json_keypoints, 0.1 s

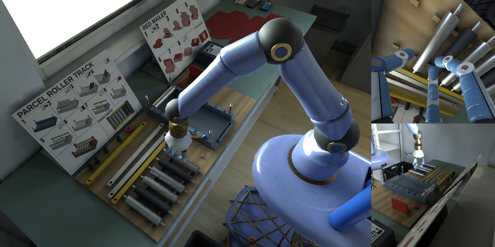R 467 191 83, 2 -1 -100, -7 100 -2, 28, tips 0 -43 146, 10 6 147, -10 6 147. Base. Camera 172 580 900, 34 -50 -79, -83 -56 0
{"arm": {"points": [465.0, 193.0, 202.9, 468.9, 167.3, 83.3, 465.6, 215.3, 82.6], "thumb": [0.0, -43.0, 146.2], "index": [10.3, 6.0, 147.0], "middle": [-9.8, 5.7, 146.9]}, "base": [0.0, 0.0, 0.000]}

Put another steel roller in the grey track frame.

{"arm": {"points": [458.4, 201.1, 193.7, 458.8, 175.9, 73.9, 458.6, 224.7, 73.5], "thumb": [0.0, -43.5, 146.2], "index": [10.2, 5.8, 146.7], "middle": [-10.1, 5.9, 147.1]}, "base": [0.1, 0.2, 0.000]}
